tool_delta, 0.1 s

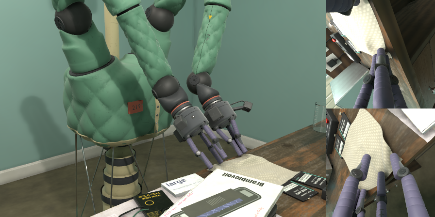R 139 353 798, 54 66 -52, -84 38 -39, 38. L 221 359 870, 45 69 -56, -47 72 50, 3. Camera 380, 0 26 96, 100 0 0

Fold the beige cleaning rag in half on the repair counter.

R495504504505503497492 L500500500500500500497
